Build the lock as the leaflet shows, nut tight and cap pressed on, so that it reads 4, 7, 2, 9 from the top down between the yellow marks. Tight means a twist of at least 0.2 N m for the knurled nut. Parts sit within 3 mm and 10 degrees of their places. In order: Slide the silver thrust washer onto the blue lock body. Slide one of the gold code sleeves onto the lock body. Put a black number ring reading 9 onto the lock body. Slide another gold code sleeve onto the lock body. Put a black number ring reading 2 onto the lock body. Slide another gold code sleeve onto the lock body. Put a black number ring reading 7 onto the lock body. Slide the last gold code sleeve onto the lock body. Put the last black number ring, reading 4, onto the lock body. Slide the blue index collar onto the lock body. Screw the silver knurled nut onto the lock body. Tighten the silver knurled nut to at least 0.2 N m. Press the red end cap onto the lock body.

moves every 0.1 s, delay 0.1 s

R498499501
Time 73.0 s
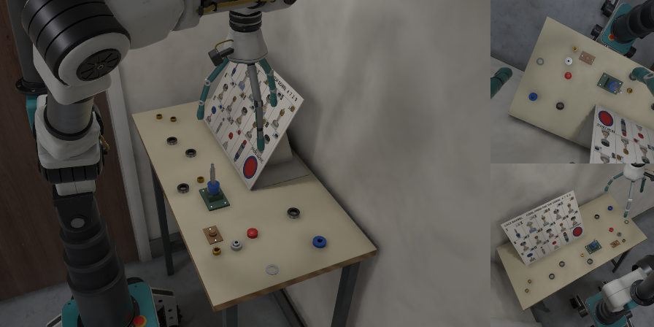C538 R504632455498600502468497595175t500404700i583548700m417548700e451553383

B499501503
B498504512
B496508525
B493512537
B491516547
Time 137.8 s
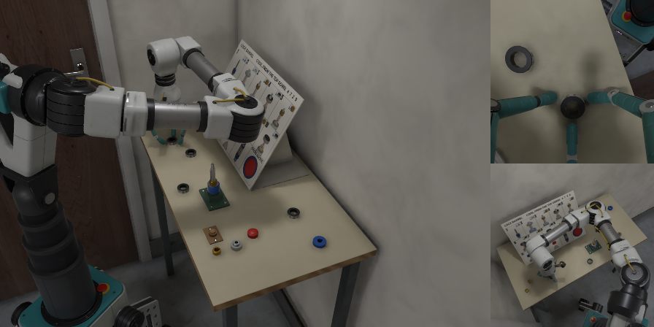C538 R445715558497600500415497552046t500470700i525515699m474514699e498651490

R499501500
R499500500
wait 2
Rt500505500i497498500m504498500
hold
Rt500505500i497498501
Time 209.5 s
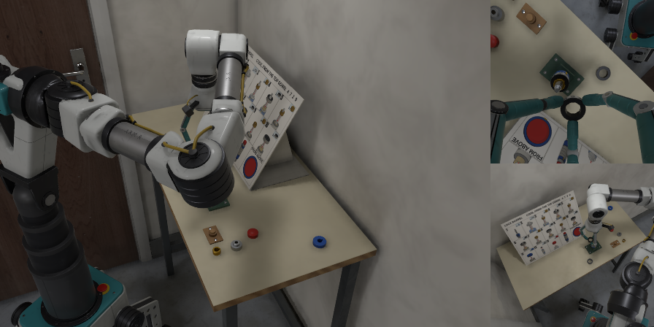C538 R480682495498600504446496584028t500480699i519511699m482511699e480628408

R504506488500504500500
hold
hold
Rm512493496
hold
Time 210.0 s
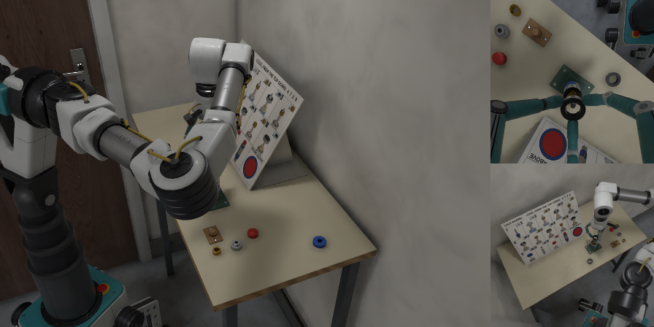C538 R483684489497600503452496588028t500480699i519511699m482511699e475628402

hold
R498500501
R499501501500501500500
R499503501
R499504501500502500500
R499505501
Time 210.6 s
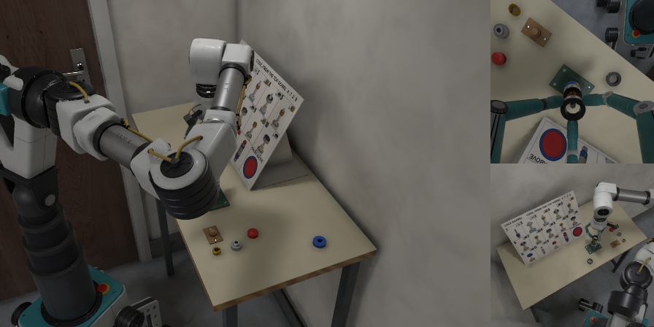C538 R483685489497600503453496588028t500480699i519511699m482511699e475628402

R498506501
R498506501500501499500
R498506500
R499505500
R499505500500500500500i486493496m511492496
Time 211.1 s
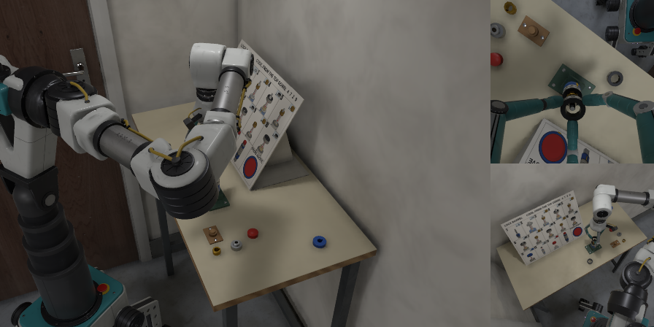C538 R483688489498600503454496589028t500480699i519511699m482511699e475628402

R499505501
R499506501
R499506500
R498507500i488491496m513494496
R498506500
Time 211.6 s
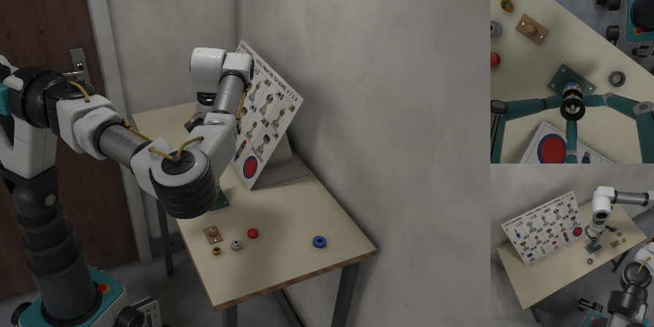C538 R483691490498600503454496589028t500480699i518511699m481510699e475628402

R498505500
R499503500
hold
hold
hold
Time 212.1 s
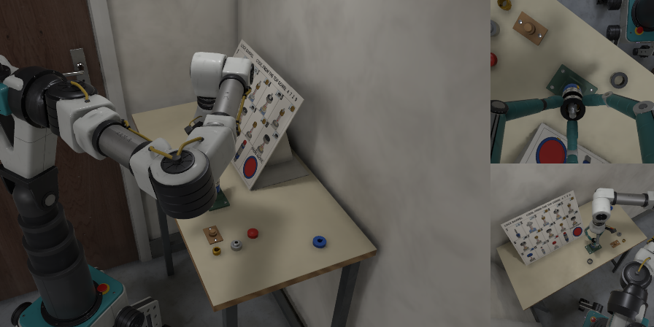C538 R483693490498600503454496589028t500480699i519511699m482510699e475627401

hold
R498499499
R498499499500499500500
R498499498
R498500499
R498500499
hold
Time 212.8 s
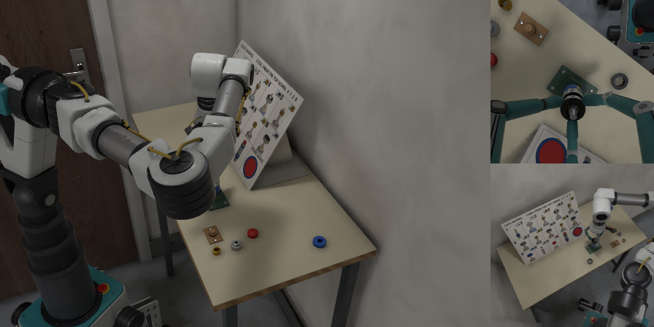C538 R483693489498600503454496588028t500480699i519511699m482510699e474627401

R498500500
R498501500
R498502500
R498502500
R499502500
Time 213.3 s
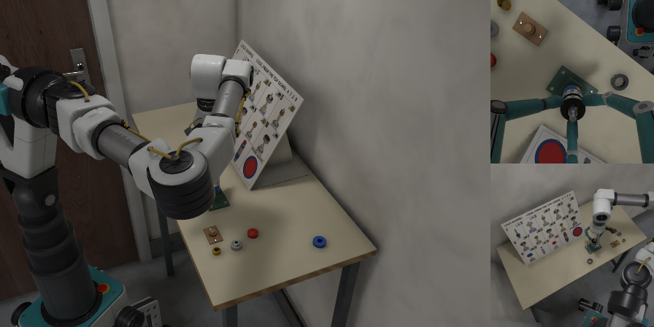C538 R483694489498600503453496588028t500480699i519511699m482510699e474627401

R499502500
R499502500
R498502500
R498502500
hold
